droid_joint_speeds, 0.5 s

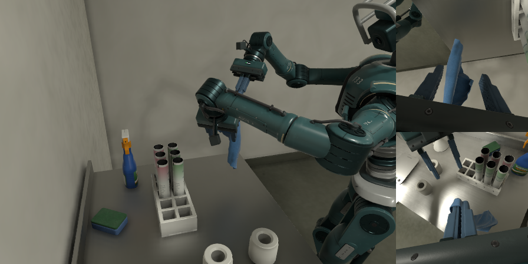R joints 84 -16 -49 66 72 -83 -11, 454 245 357, 7 68 -73, 100 -9 1, 2. L joints 121 79 -111 87 129 -88 109, 437 391 276, 10 -57 -82, 99 16 0, 60. Torso joints 487. Camera 131 1067 668, 44 -77 -46, -86 -50 0

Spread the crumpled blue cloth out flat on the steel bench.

[0.15, -0.03, -0.05, -0.23, 0.23, -0.03, -0.21, 1.00, 0.04, 0.05, -0.10, -0.03, 0.12, 0.04, -0.08, 0.45, 0.000]
